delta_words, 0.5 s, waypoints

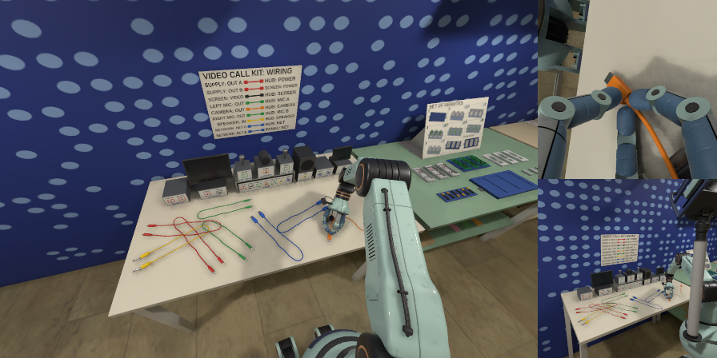R 274 716 411, -32 68 -66, 14 72 67, 8, tips 0 -14 147, 10 5 144, -9 4 144. Base. Head -14 44. Camera 731, 0 69 72, 100 0 0

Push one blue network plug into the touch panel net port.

R left 2 up 34 away 4 tipaway 3 ccw 7 tipright 3 open 15t500496500i506504503m492507504
